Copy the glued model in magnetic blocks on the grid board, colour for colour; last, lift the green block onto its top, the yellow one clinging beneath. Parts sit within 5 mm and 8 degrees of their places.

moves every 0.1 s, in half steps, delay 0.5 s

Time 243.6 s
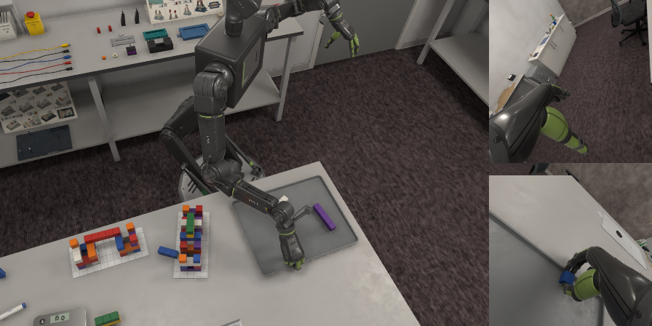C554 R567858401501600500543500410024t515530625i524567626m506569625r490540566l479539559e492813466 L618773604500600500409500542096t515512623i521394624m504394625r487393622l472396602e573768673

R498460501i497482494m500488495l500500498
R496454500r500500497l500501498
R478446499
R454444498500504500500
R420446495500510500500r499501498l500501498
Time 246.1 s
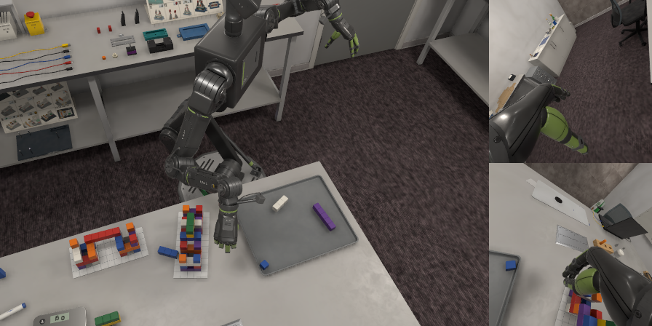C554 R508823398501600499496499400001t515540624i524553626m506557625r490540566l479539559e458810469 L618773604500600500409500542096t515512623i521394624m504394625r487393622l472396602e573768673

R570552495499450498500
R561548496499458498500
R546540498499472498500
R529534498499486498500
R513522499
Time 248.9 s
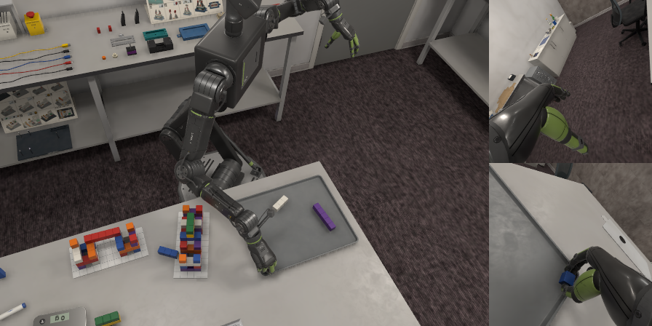C554 R540859396501600499565499424024t515527625i524565626m506566625r490540566l479539560e467810465 L618773604500600500409500541096t515512623i521394624m504394625r487393622l472396602e573768673

R497482499m499486494r500500497
R500470500r500500497l501501497
R498460501r500500497
R493452500500502500500r500500497l500500498
R475444501500504500500r500501497l500500498
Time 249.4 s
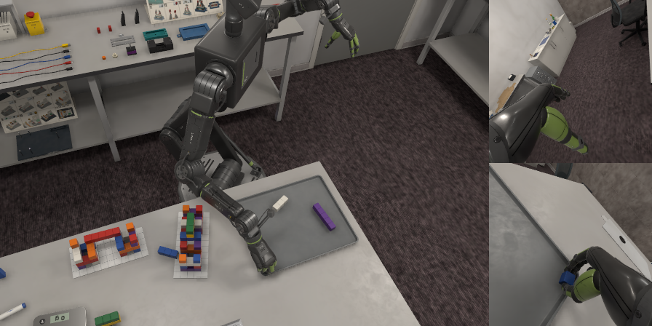C554 R540859396501600499565499424020t515529624i524563625m506564625r490540564l479539558e467810465 L618773604500600500409500541096t515512623i521394624m504394625r487393622l472396602e573768673

R451440500500508500500
R418438497500516500500
R395442497501526502500t504530488r499501498l500501499
R384440499501538502500
R384440499500544500500
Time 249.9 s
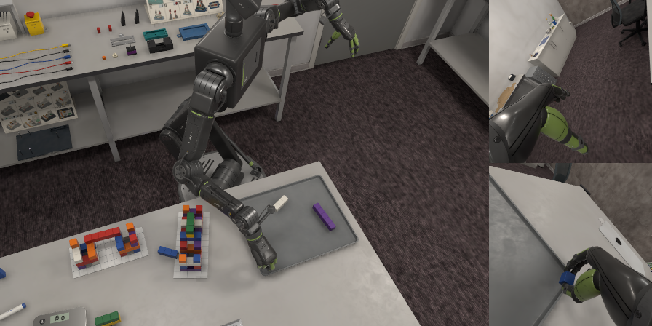C554 R540850395501600499564499423019t515529624i524563625m506564625r490540560l479540554e466809464 L618773604500600500409500542096t515512623i521394624m504394625r487393622l472396602e573768673

R385442496500546500500r500502499l500501499
R385444496503548501500
R385444496501548502500
R380450496501548502500
R377462496501548502500
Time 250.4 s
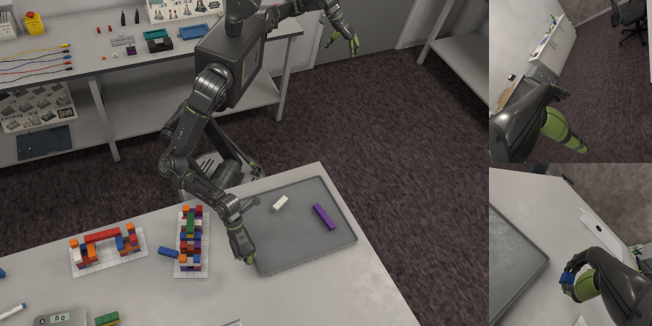C554 R518835395501600499548499412019t515529624i524563625m506564625r490542557l479541552e451805467 L618773604500600500409500542096t515512623i521394624m504394625r487393622l472396602e573768673

R376478497501548502500
R373492496501548502500
R370504495500548500500
R370512495500548500500e484500524
R371516497501548502500e484496517
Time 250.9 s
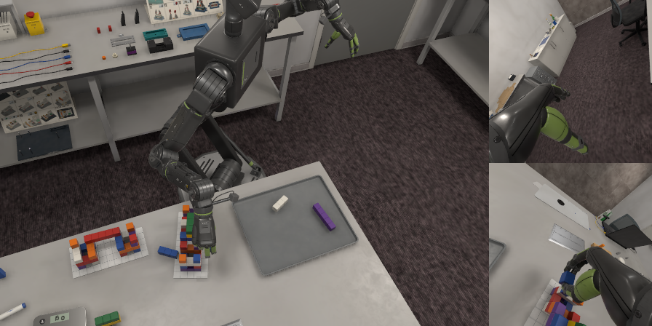C554 R486820394501600498507498400019t515530624i524563625m506564625r490543556l478542551e442805475 L618773604500600500409500541096t515512623i521394624m504394625r487393622l472396602e573768673

R373518496501548502500e487496510
R373520496500548500500e491494505
R373520496500548500500
R373518496499548503500
R373518496499548503500
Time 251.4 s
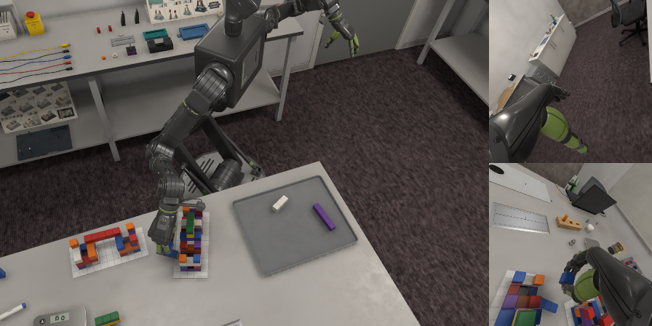C554 R455818393501600498468499405019t515530624i524563625m506564625r490543556l478542551e438805481 L618773604500600500409500542096t515512623i521394624m504394625r487393622l472396602e573768673

R373518496501546502500
R373518496501542502500
R375518495499538503500
R383518497499528503500
R397518497499516503500
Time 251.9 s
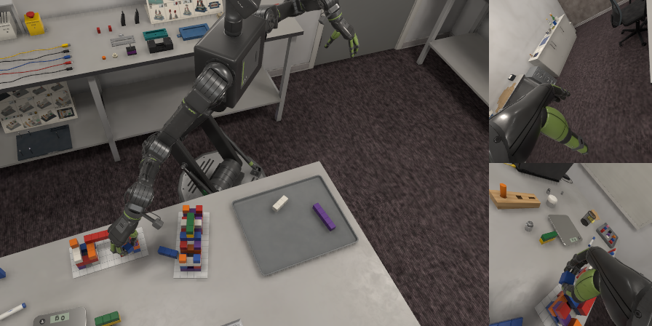C554 R418823392501600499427500431019t515529624i524563625m506564625r490543556l478542551e436803482 L617773604501600500409500542096t515512623i521394624m504394625r487393622l472396602e573768673

R427520500
R458520500499502503500
R484512501
hold
hold
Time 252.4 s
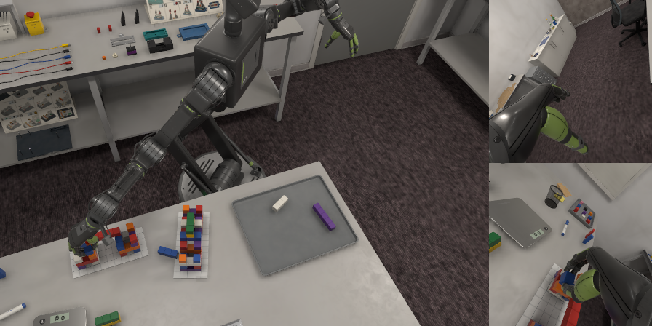C554 R384828391501600499408501461019t515529624i524563625m506564625r490543556l478542551e432794473 L617773604501600500409500542096t515512623i521394624m504394625r487393622l472396602e573768673

Ri497483494
hold
hold
R504496500
hold
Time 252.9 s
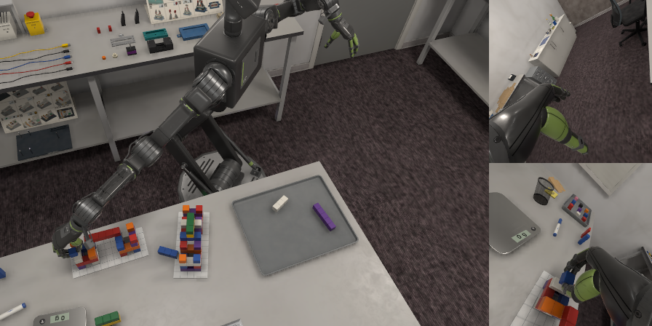C554 R373832391501600499407500464019t515529624i524563625m506564625r490543556l478542551e431789469 L617773604501600500409500541096t515512623i521394624m504394625r487393622l472396602e573768673

R504496500
hold
hold
R503514501497504499500
R502528499497508499500
R500532500
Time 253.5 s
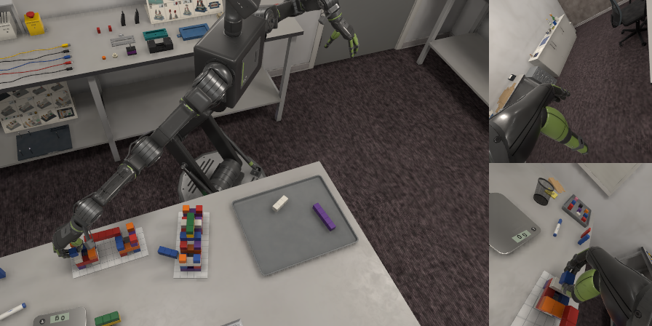C554 R373832391500600499407500464019t515529624i524563625m506564625r490543556l478542551e431789469 L617773604501600500409500542096t515512623i521394624m504394625r487393622l472396602e573768673

R502524499
R503514501
R503506501
hold
hold
hold
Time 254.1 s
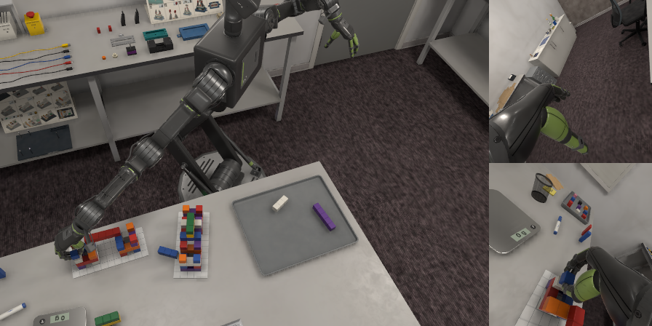C554 R373837391501600498405500467019t515529624i524563625m506564625r490543556l478542551e432790468 L617773604501600500409500541096t515512623i521394624m504394625r487393622l472396602e573768673

Rt502516495i498491497m500493497
Rt499500500i500499500m500499500
R501498502t500498500i500502500m500502500
Rt500497500i500504500m500504500
Rt501493500i500510500m500509500r500499502l500499501
Rm500508500r500496504l501497503
Ri500505500m500504500r500499505l501498505
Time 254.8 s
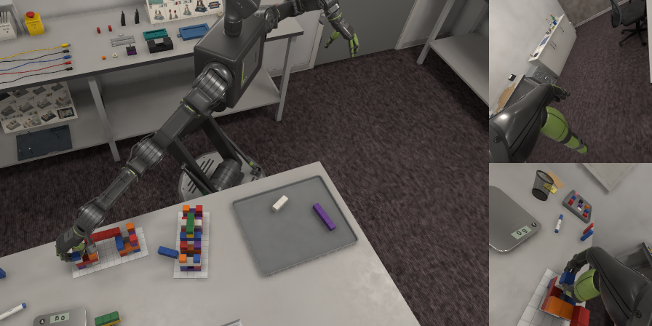C554 R373840391501600498405500467020t515529624i524563625m506564625r490543556l478542551e433790468 L617773604501600500409500542096t515512623i521394624m504394625r487393622l472396602e573768673

Rt500499500r500499503
R503490501i500499500r500501504l500500502
R503478501l500500502
R503466501r500500503
R503456501r500500502l501500502
